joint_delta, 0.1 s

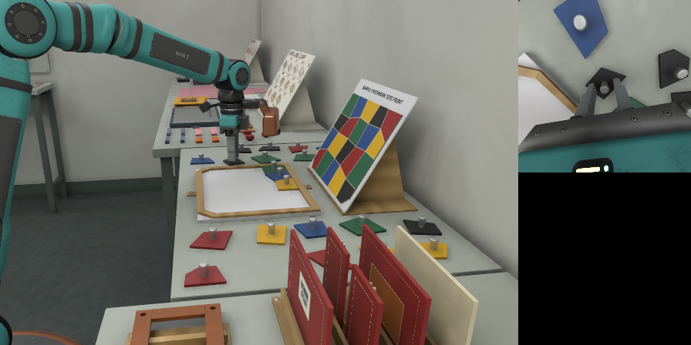R joints -56 14 96 0 70 56, 460 601 21, 0 0 -100, 0 100 0, 32. Camera 744 -624 383, -16 94 -31, 99 17 -1

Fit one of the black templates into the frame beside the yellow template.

R500500501500500500468
